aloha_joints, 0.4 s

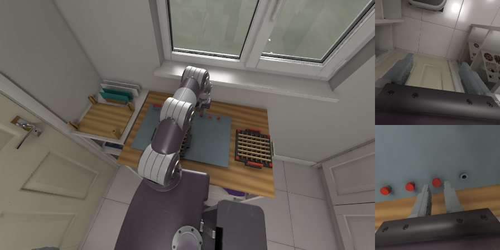R joints 101 66 10 68 0 36 -10, -37 -677 54, 0 0 -100, 100 -3 0, 28. L joints -5 12 32 108 0 28 5, 382 157 204, 0 0 -100, 0 100 0, 94. Torso joints 784. Base. Head -80 58. Camera -48 -71 845, 9 -52 -85, -98 -18 0
[-0.092, 0.208, 0.564, 1.891, 0.002, 0.480, 0.091, 1.00, 1.767, 1.149, 0.177, 1.184, 0.001, 0.628, -0.171, 0.30, 0.784, 0.000, 0.000, 0.000, -1.394, 1.010]

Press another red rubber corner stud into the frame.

[-0.093, 0.208, 0.564, 1.891, 0.001, 0.480, 0.092, 1.00, 1.771, 1.184, 0.181, 1.160, 0.001, 0.613, -0.172, 0.30, 0.784, 0.000, 0.000, 0.000, -1.394, 1.010]
